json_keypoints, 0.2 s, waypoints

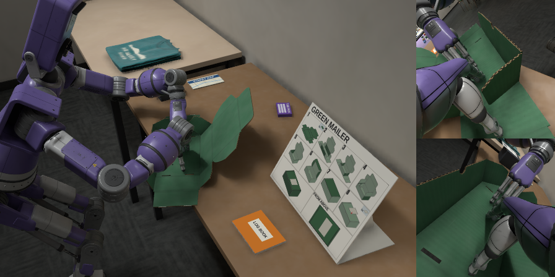R 520 -91 798, 4 -3 -100, 3 100 -3, 96, tips 15 -12 123, 21 104 125, 4 107 125, -13 107 122. L 525 80 799, 4 4 -100, 12 99 5, 96, tips 15 12 123, 21 -106 124, 4 -107 125, -13 -107 121. Base. Camera 475 -1444 1818, 9 82 -57, 99 -15 -7
{"right": {"points": [515.5, -87.2, 917.8, 518.5, -148.6, 799.6, 522.0, -32.7, 796.4], "thumb": [15.3, -12.1, 123.1], "index": [21.3, 104.5, 124.7], "middle": [3.9, 106.9, 124.8], "ring": [-12.6, 106.8, 121.8]}, "left": {"points": [519.6, 75.3, 919.1, 531.9, 137.8, 802.0, 518.1, 22.8, 796.6], "thumb": [15.3, 12.2, 122.7], "index": [21.5, -106.1, 124.1], "middle": [4.1, -106.6, 124.9], "ring": [-12.5, -106.7, 121.4]}, "base": [0.0, 0.0, 0.000]}

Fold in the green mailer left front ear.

{"right": {"points": [515.2, -85.0, 912.0, 517.4, -149.1, 795.2, 520.5, -33.3, 789.3], "thumb": [15.5, -12.7, 123.0], "index": [21.3, 105.8, 124.5], "middle": [3.9, 108.0, 126.0], "ring": [-12.5, 107.3, 121.7]}, "left": {"points": [519.6, 75.2, 913.3, 531.6, 137.8, 796.2, 518.0, 22.7, 790.8], "thumb": [15.2, 12.1, 122.5], "index": [21.6, -105.5, 124.0], "middle": [4.1, -106.1, 125.8], "ring": [-13.0, -107.1, 121.8]}, "base": [0.0, 0.1, 0.000]}
